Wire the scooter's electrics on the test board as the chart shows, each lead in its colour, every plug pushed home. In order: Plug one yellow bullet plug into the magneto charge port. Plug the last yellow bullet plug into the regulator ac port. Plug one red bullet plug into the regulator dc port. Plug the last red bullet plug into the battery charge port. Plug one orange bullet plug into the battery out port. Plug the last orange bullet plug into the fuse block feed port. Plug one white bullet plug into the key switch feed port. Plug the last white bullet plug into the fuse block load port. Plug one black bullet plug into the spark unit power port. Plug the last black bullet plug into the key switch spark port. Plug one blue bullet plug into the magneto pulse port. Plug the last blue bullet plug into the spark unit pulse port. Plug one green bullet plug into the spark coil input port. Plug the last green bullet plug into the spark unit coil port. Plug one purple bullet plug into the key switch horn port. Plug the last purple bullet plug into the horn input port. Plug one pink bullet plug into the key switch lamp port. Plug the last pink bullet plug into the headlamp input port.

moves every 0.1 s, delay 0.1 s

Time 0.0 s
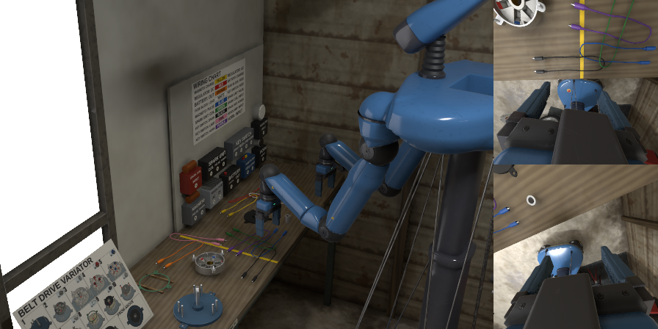C524 R585777794500600500562500579094e638741739 L521777714500600500562500579094e572741657

hold
B501499500
B504498501
R500500500 B507496503
B511494505
B515492506
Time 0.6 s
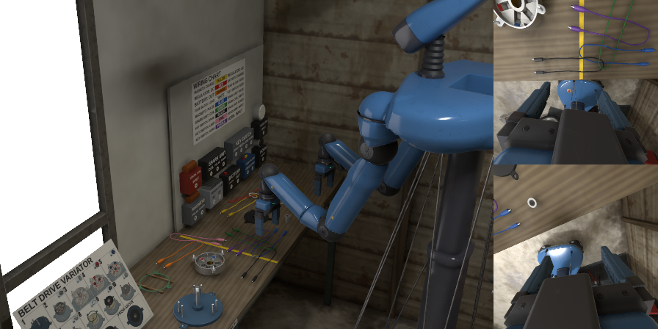C524 R583777796500600500561500579094e637741742 L519777716500600500561500579094e571741659

B519490507
B521488508
B524486509
B527485510
B529484512
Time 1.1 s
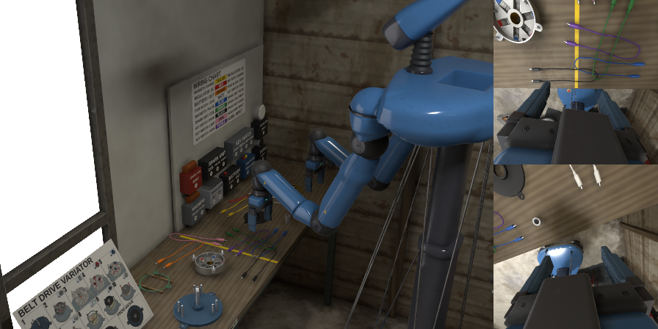C524 R573777807500600500558500581094e628741755 L512777725500600500558500581094e565741670

B531483512
B533481513
B534481513
B535481514
B536480514
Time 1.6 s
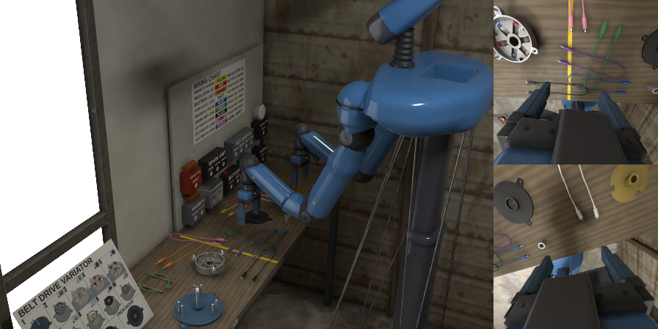C524 R557777823500600500554500584094e615741773 L500777737500600500554500584094e556741685

B536480514
B536480514
B535481513
B534481513
B533482513
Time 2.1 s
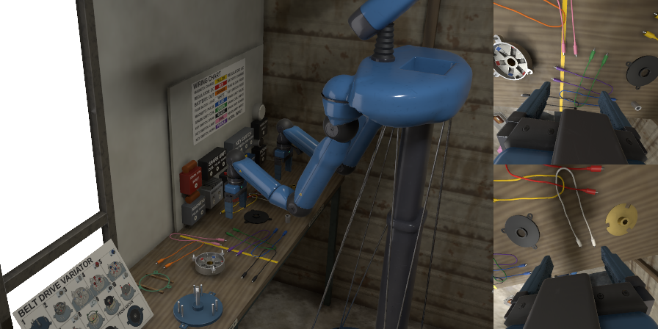C524 R539777839500600500550500587094e600741792 L487777750500600500550500587094e546741701

B531483512
B529484511
B526485510
B524487509
L501499499 B521488508
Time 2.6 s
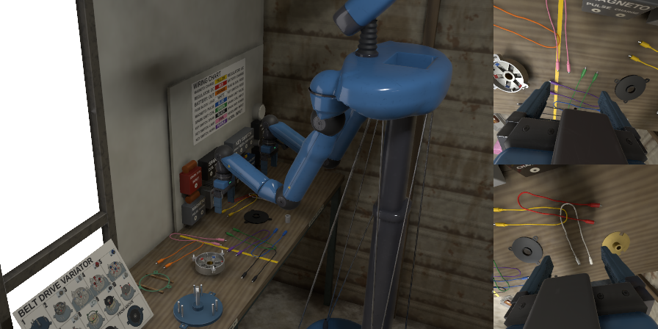C524 R525777851500600500546500589094e588741807 L476777760500600500546500589094e537741713

B517490507
B514492506
B511494504
B507496503
hold
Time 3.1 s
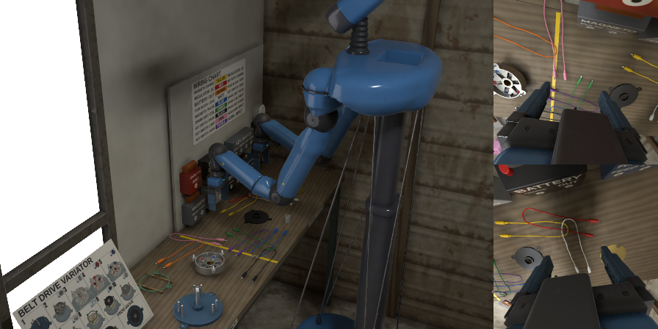C524 R518778856500600500544500590094e582741813 L471777764500600500544500590094e533741719

hold
hold
hold
hold
hold
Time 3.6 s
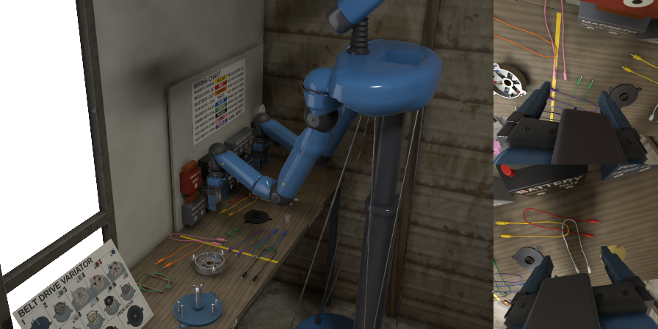C524 R518777855500600500544500590094e581741813 L471777764500600500544500590094e533741719

R498500498500497501460 L498500498500500501500
R496499495501493502460 L497499494501500502500
R494499491502490504460 L497499489502500502500
R493500488502488505460 L496499486502500503500
R491500487502486506460 L495499485502500504500
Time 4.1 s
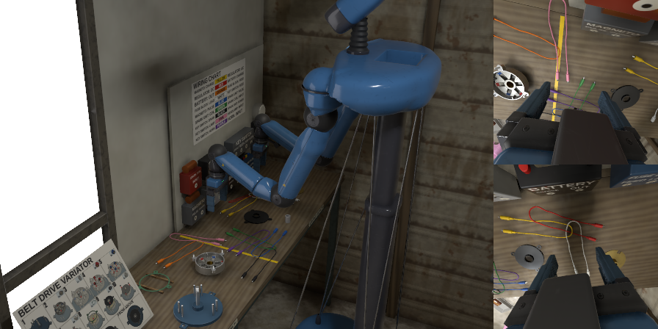C524 R515777852495600502531500595060e583742811 L470777760497600502544499590094e535742716

R490500487502484506470 L494499485502500504500
R489500487501484506500 L494500485501500504500
R489500487500484506500 L494499485501500504500
R489501486500484507500 L494499485502500504500
R489501485500484507500 L494499485502500504500
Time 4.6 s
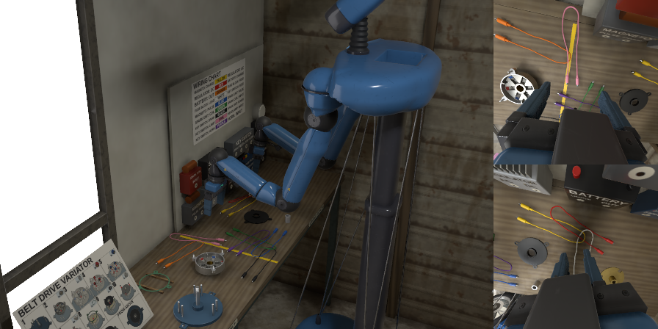C524 R509778845482598500500500600030e586744807 L466777752489599506544500590094e539744711

R489501484500484507500 L494499484502500504500
R489501484499484507500 L494499484502500505500
R489502484499484506500 L494499484502499504500
R489502484499484506500 L494499484502500504500
R489502484498484507500 L494499485502500504500
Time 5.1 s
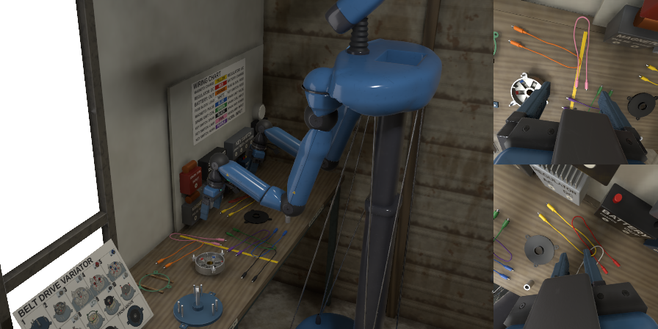C524 R503779836471595492470499595030e588745805 L463776743481598510544499590094e543746706

R489503483497484506500 L494500485502500504500
R488504482497484506500 L494499484502500504500
R487504481497484506500 L494498484502500505500
R486505480496484506500 L494499485502500505500
R486507478496484505500 L494499485502500504500
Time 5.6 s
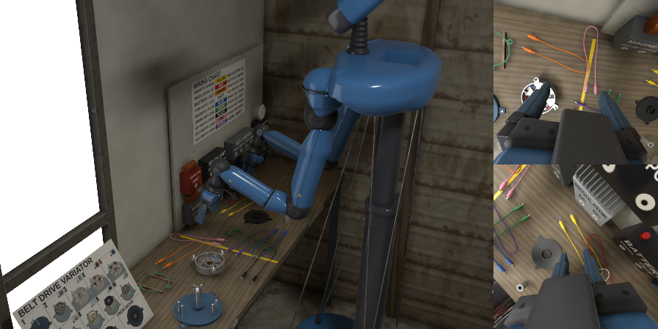C524 R496781825466591476442500581030e586744805 L460776734473595514544499590094e547747703

R484511475496484505500 L494499484502500504500
R482515473496485505500 L494500484502499504500
R481522474497490503500 L494499485502499504500
R482528477498495502500 L494498485501500504500
R487531485499498501500 L494499486501500504500
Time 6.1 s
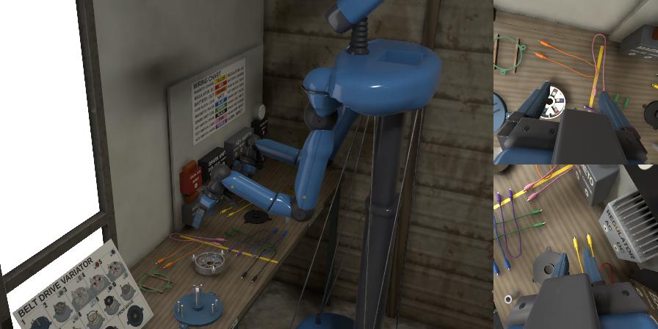C524 R486792811467587462425500566030e581743805 L456775726466593517544500590094e550747700

R493531492 L495499488502500503500
R497525496 L497499491501500502500
R499517498 L498499494501500502500
R500508499 L499499497
R500502500
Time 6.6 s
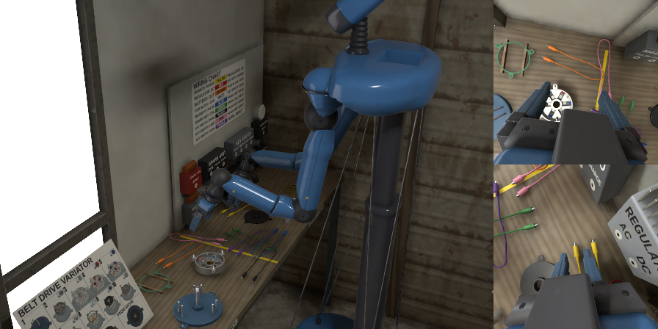C524 R484803809467586462425500566030e578742805 L455775721462591519544499590094e552747699

hold
hold
R499502499
R499506498
R499509497501499500500
R498511497
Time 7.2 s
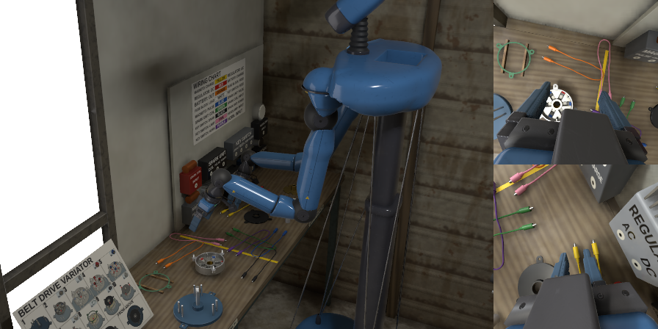C524 R484806808467587463424500565030e578742805 L455775721462591519544499590094e552747699

R498512497
R499511498
R499509498
R500507499
hold
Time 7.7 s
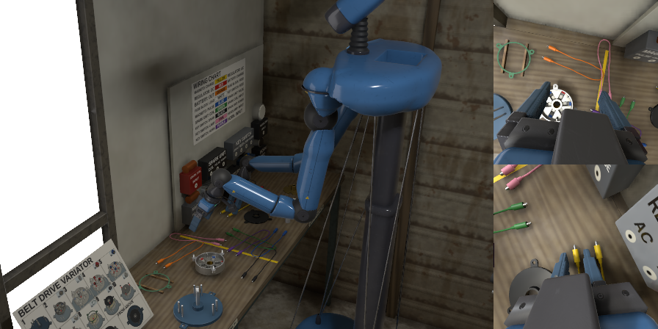C524 R483812807467587463424500565030e576741805 L455775721462591519544499590094e552747699

hold
hold
R500500500
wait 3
R500500500
hold
R500501500
hold
hold
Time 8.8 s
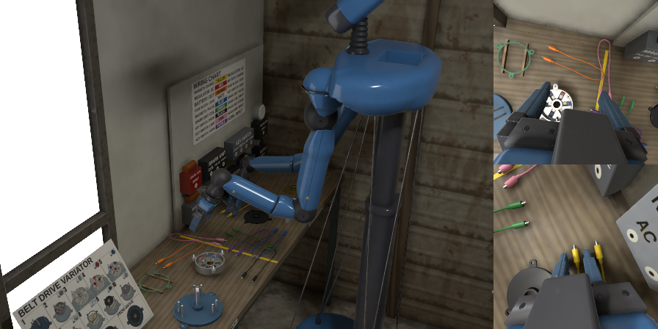C524 R483812807467587463424499565030e576741805 L455775721462591519544499590094e552747699

hold
hold
R500501500
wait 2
R501500500
R501501500
hold
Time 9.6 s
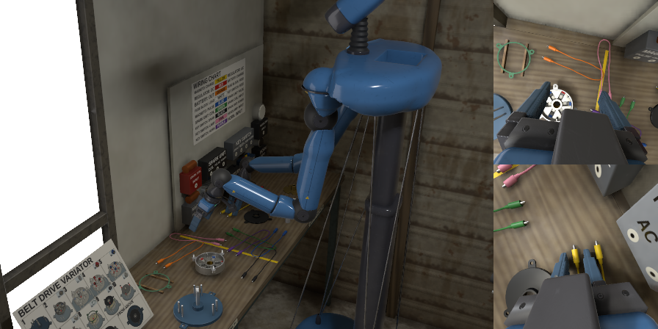C524 R483813807467587463424499565030e576741805 L455775721462591519544499590094e552747699

hold
hold
hold
hold
R500501500
hold
R500500500
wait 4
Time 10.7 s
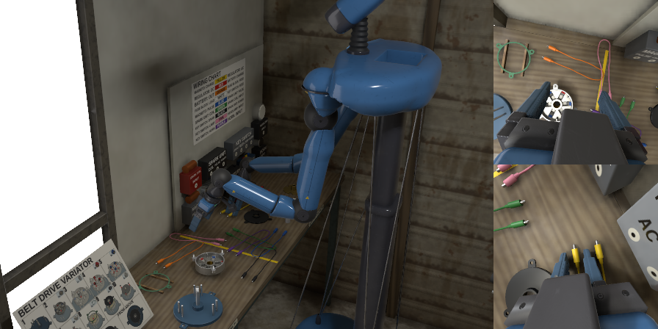C524 R483813807467587463424499565030e576741805 L455775721462591519544499590094e552747699

hold
R500500500500500500470
hold
hold
hold
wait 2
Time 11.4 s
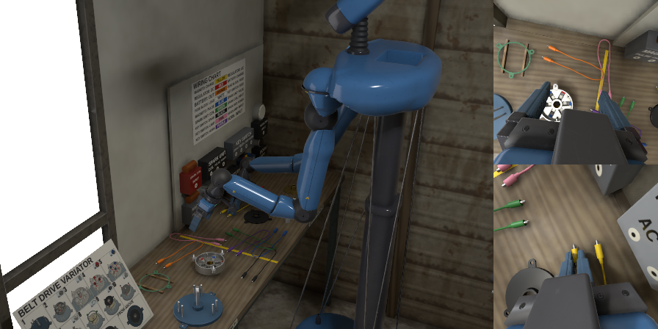C524 R483813807467587463424500565011e576741805 L455775721462591519544499590094e552747699

hold
hold
hold
R500493499500501500500
R499487498500503500500
R498484496500506500500
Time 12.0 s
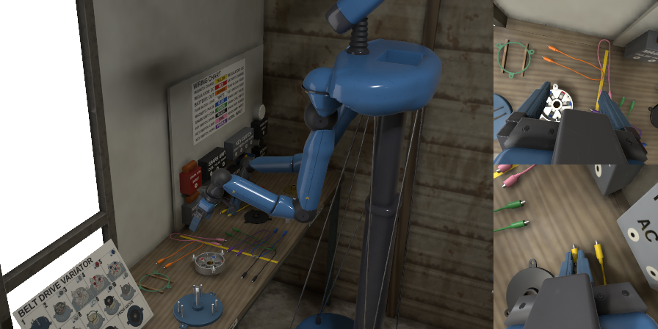C524 R483811807467587463425499566011e577741805 L455775721462591519544499590094e552747699

R497485495499509500500
R496488494499511500500
R494490493500512500500
R494493493500513500500
R494494493500513500500
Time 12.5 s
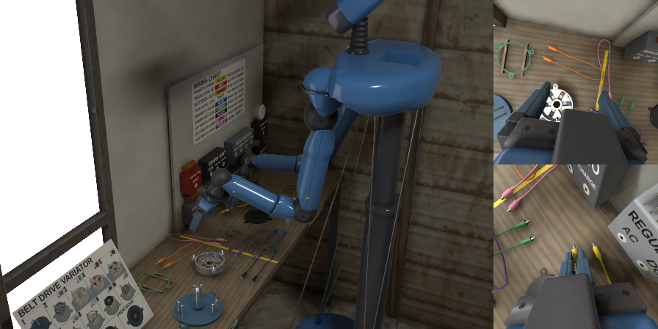C524 R481804803461587470439500579011e581743801 L455775721462591519544499590094e552747699

R494495493500513501500
R494496494500513501500
R495497493500513500500
R494497493500513500500
R494498494500513500500
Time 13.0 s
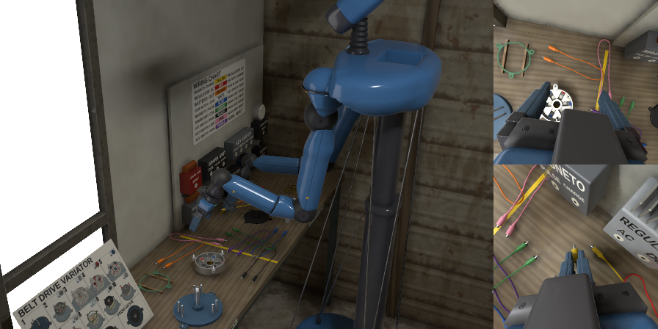C524 R477802800454587481461500592011e583744798 L455775721462591519544499590094e552747699

R494499494500513500500
R494500493500513500500
R494500492500512500500
R493500492500512500500
R492499493500513500500
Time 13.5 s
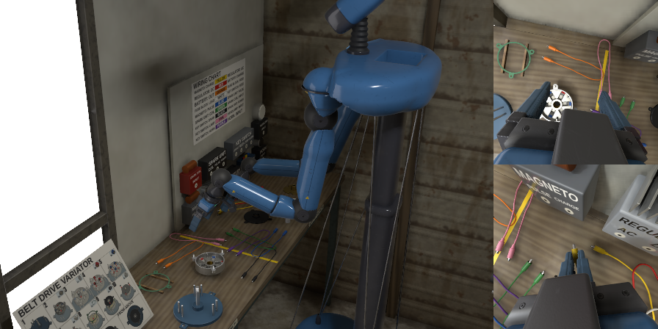C524 R474802796451587493485500599011e582744796 L455775721462591519544499590094e552747699

R492499493500513500500
R493499493500513500500
R493500493500513500500
R492499493500513500500
R491499493500513500500
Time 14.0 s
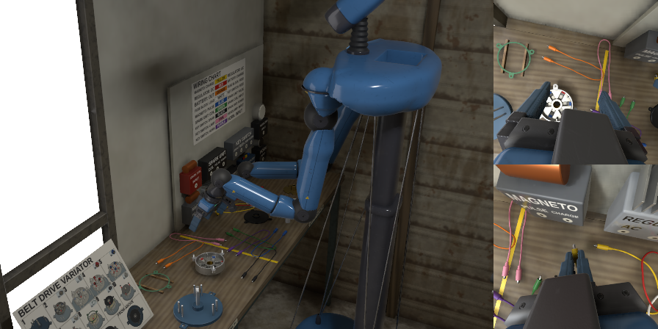C524 R470802792451587505510500599011e577742792 L455775721462591519544499590094e552747699

R491499493500513500500
R491499494500513500500
R491500495500512500500
R489501497500511500500
R487501499500510500500
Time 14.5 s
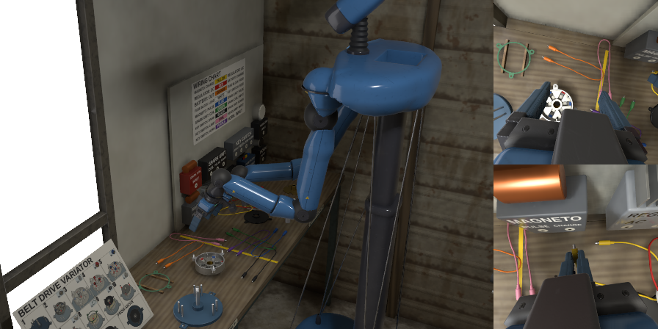C524 R464802789453587517534500594011e569738789 L455775721462591519544499590094e552747699

R489501500500507500500
R492500501500505500500
R495500501
R498499500
hold
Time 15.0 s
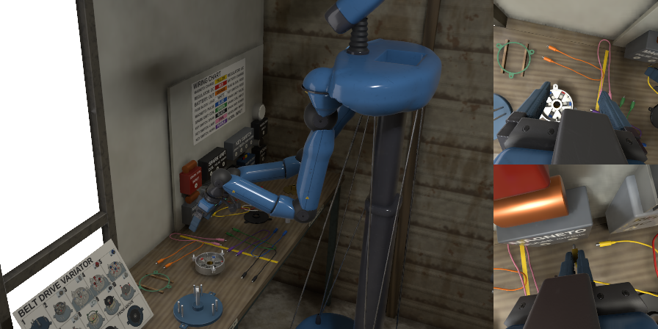C524 R459802789455587522544500590011e563735788 L454775721462591519544499590094e552747699

hold
hold
hold
hold
R499500501
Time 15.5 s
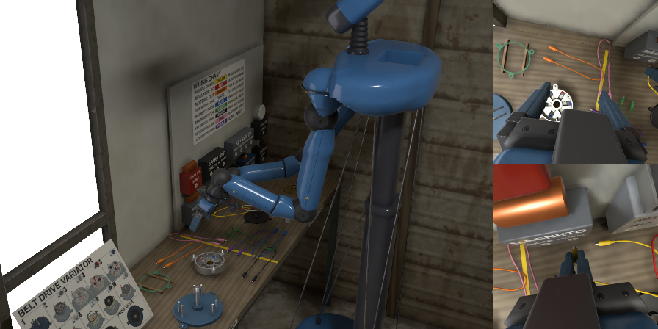C524 R460802789455587522544500590011e563735788 L455775721462591519544499590094e552747699

R498500501
R498500502
R497501502500501500500
R497501502
hold
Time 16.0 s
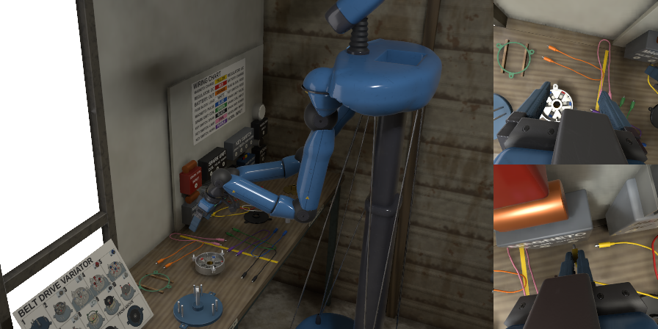C524 R458803790456587522544500590011e562734788 L455775721462591519544499590094e552747699

hold
R500499500
hold
hold
hold
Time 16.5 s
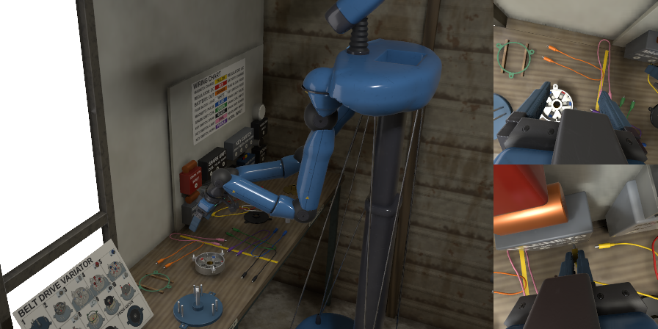C524 R458803790456587522544500590011e562734788 L455775721462591519544499590094e552747699

R499499500
hold
R499499499
hold
R499500500
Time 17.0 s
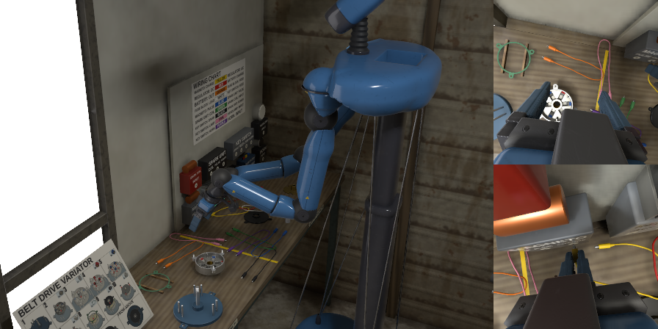C524 R458802790455587522544500590011e561734788 L455775721462591519544499590094e552747699

hold
R499500501
hold
R499500501
hold
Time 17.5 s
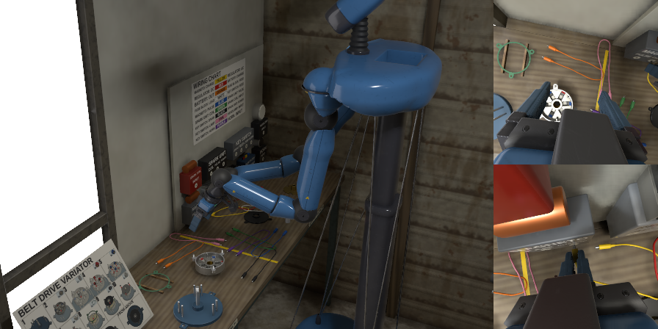C524 R457802790456587522544500590011e560733788 L455775721462591519544499590094e552747699

R498500501
hold
R498500501
hold
R500500500
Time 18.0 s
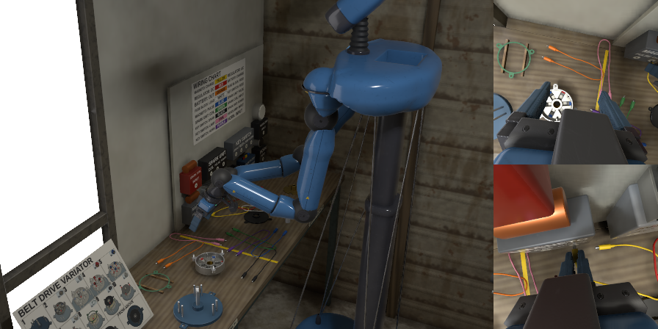C524 R457803790456587522544500590011e560733788 L455775721462591519544499590094e552747699

hold
hold
hold
hold
hold
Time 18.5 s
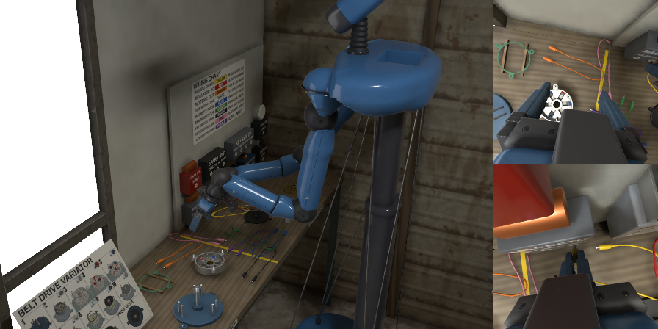C524 R457803790455587522544500590011e560733788 L455775721462591519544499590094e552747699

hold
R499500501
hold
hold
R498500502
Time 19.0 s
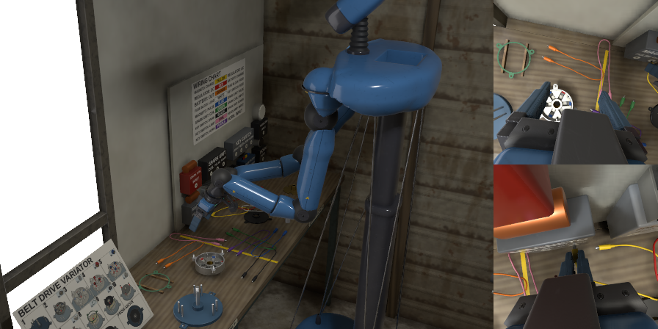C524 R457803790456587522544500590011e560733788 L455775721462591519544499590094e552747699

hold
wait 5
R497499502
hold
hold
R498500502
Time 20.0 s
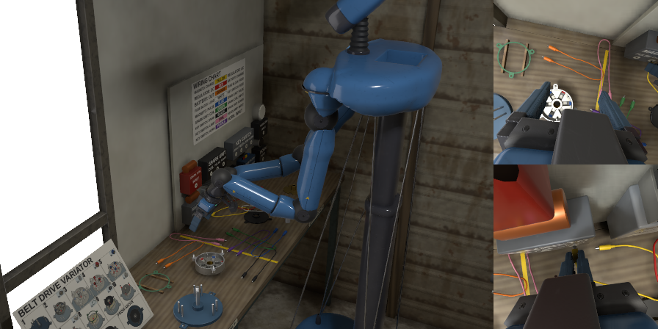C524 R457803790456587522544500590011e560733788 L455775721462591519544499590094e552747699

R497500502
hold
hold
R496500502
hold
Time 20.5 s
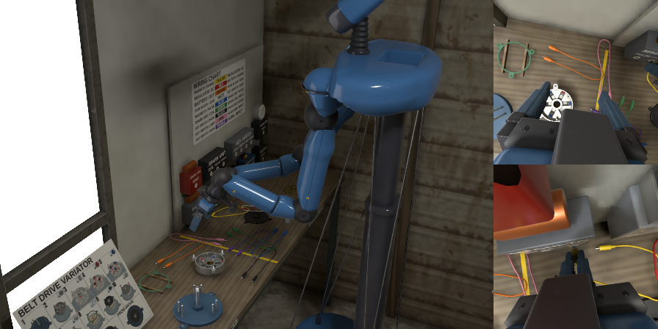C524 R457803790456587522544500590011e559732788 L455775721462591519544499590094e552747699

R495499503
hold
hold
R494498503
R495498503
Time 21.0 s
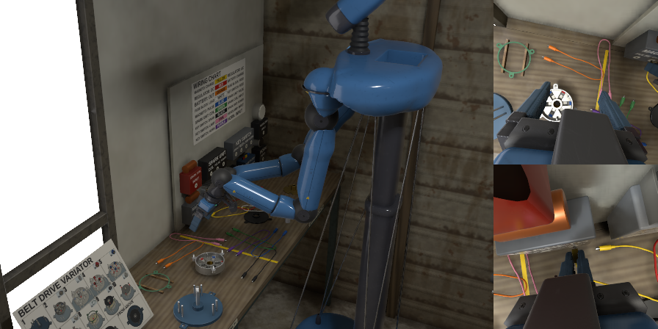C524 R456803790457587522544500590011e558732788 L455775721462591519544499590094e552747699

R496498502
R496497501
R496496502
R497496503
hold
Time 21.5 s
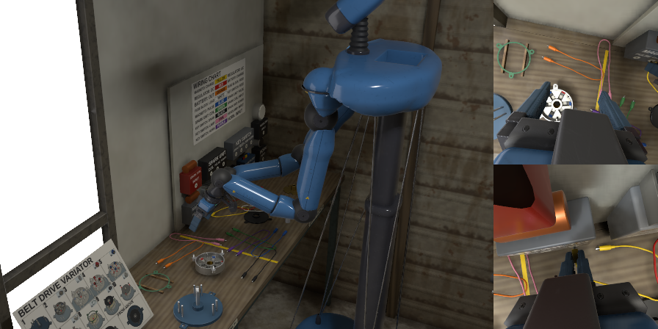C524 R456803790457588521544500590011e559732788 L455775721462591519544499590094e552747699

hold
R497499503
R497500504
R497500503
R497501502
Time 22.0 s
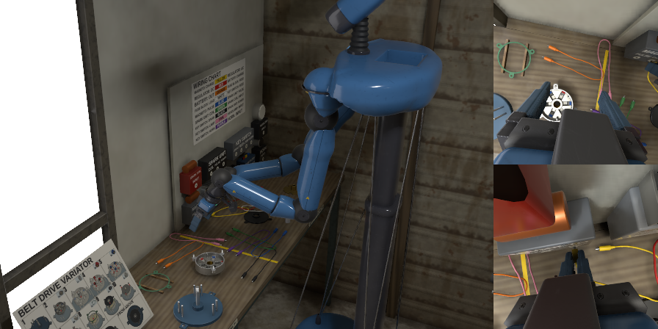C524 R456803790456587521544500590011e559732788 L455775721462591519544499590094e552747699

R497502502
hold
R496500501
hold
R496499500
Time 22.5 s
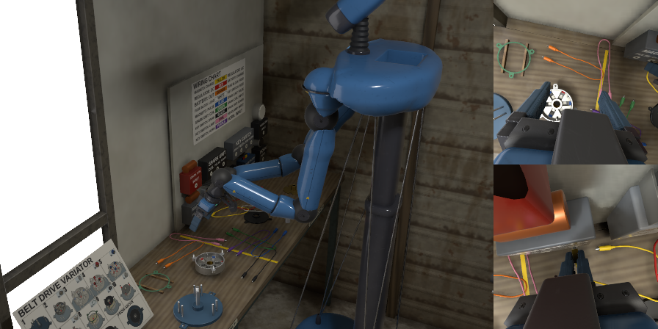C524 R456803790456587522544500590011e559732788 L455775721462591519544499590094e552747699

hold
R496498500
R496496500
hold
R496496500
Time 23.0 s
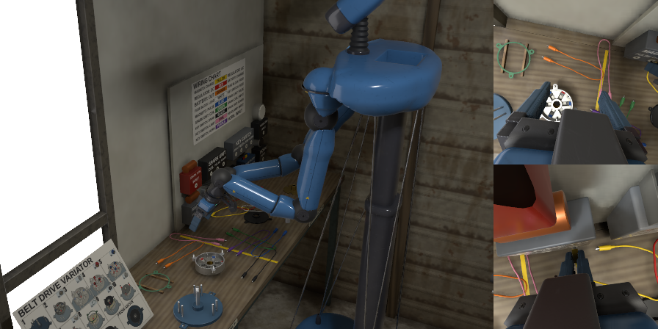C524 R456803790457588522545499590011e559732788 L455775721462591519544499590094e552747699

R496495501
hold
R496495502
R497497503
R497500503
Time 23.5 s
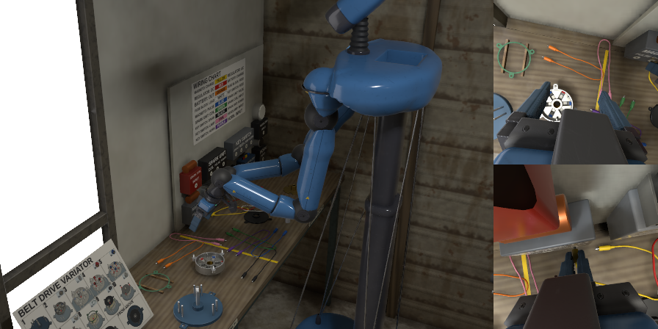C524 R456802790456587522544500590011e559732788 L455775721462591519544499590094e552747699

R497500501
hold
R496500501
hold
R496499502501500500500
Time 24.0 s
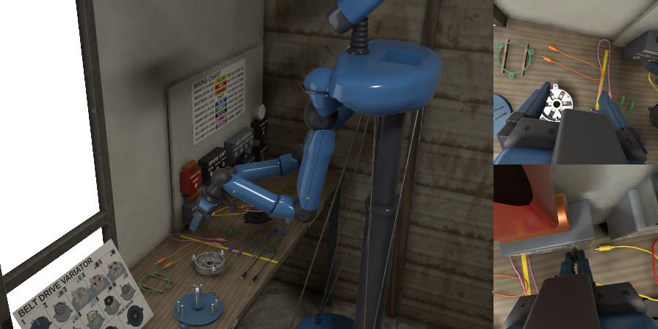C524 R456802790456587522544500590011e559732788 L455775721462591519544499590094e552747699

R497500502
R497502503
R497503503
R498503503
R498503503
